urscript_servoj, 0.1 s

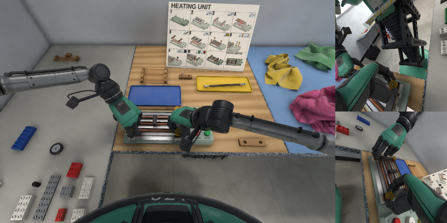R joints 43 50 -73 126 34 -56 31, 353 -39 865, -1 0 -100, 70 72 -1, 17, tips 15 31 124, 23 62 124, 6 64 125, -10 42 56, -22 41 51. L joints 79 49 -101 98 117 -69 -97, 357 136 866, 0 0 -100, 70 71 0, 19, tips 16 -29 124, 24 -63 125, 6 -61 125, -10 -43 56, -22 -42 51. Torso joints 318. Base. Head 0 52. Camera 99 -1 1363, 57 0 -82, 0 -100 0
servoj([0.7533, 0.8783, -1.2804, 2.2018, 0.5923, -0.9803, 0.5460]) # right
rq_move(209) # right
set_thumb([0.015, 0.031, 0.124]) # right
set_index([0.023, 0.062, 0.124]) # right
set_middle([0.006, 0.064, 0.125]) # right
set_ring([-0.010, 0.042, 0.056]) # right
set_little([-0.022, 0.041, 0.051]) # right
servoj([1.3766, 0.8624, -1.7692, 1.7126, 2.0371, -1.2079, -1.6938]) # left
rq_move(206) # left
set_thumb([0.016, -0.029, 0.124]) # left
set_index([0.024, -0.063, 0.125]) # left
set_middle([0.006, -0.061, 0.125]) # left
set_ring([-0.010, -0.043, 0.056]) # left
set_little([-0.022, -0.042, 0.051]) # left
set_torso([0.318])
set_base([0.000, 0.000, 0.0000])
set_head([-0.0014, 0.9086])

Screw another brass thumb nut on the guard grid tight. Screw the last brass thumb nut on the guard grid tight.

servoj([0.6139, 0.7453, -1.2270, 2.2442, 0.2194, -1.3324, 1.0429]) # right
rq_move(248) # right
set_thumb([0.018, 0.058, 0.113]) # right
set_index([0.022, 0.052, 0.121]) # right
set_middle([0.006, 0.049, 0.119]) # right
set_little([-0.021, 0.041, 0.052]) # right
servoj([1.3980, 0.7044, -1.7824, 1.6061, 1.9903, -1.4637, -2.0136]) # left
rq_move(247) # left
set_thumb([0.017, -0.046, 0.119]) # left
set_index([0.022, -0.054, 0.122]) # left
set_middle([0.006, -0.055, 0.122]) # left
set_ring([-0.010, -0.042, 0.056]) # left
set_little([-0.021, -0.042, 0.051]) # left
set_base([0.000, 0.000, 0.0002])
